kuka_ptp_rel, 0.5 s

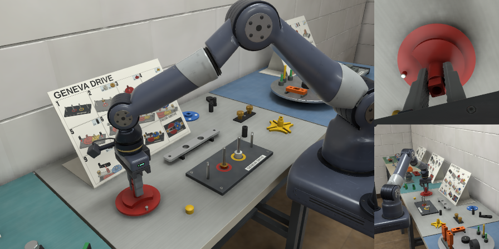R joints -51 60 56 0 64 -26, 434 457 898, 0 -1 -100, 98 -22 0, 22. Torso joints 532. Base. Camera -114 807 1406, 63 -63 -46, -72 -69 -4

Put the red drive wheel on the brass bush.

PTP_REL {A1 3.47, A2 -16.41, A3 18.48, A4 -0.05, A5 -2.13, A6 23.83}
GRIP(1.7)
